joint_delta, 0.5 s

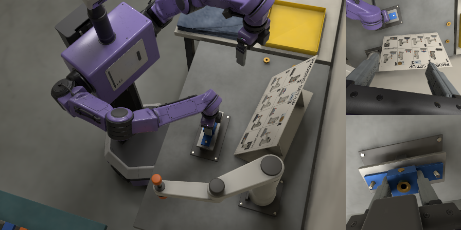R joints 107 -1 66 77 -42 -84 70, 484 79 917, 0 0 -100, 42 -91 0, 52. L joints 144 1 17 27 59 -161 79, 547 216 1339, 0 0 -100, 0 100 0, 94. Torso joints 734. Base. Camera 950 -423 2361, -38 27 -89, 73 68 -10

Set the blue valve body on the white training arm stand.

R499499499499500501499520 L500500500500501499501500 B500500500
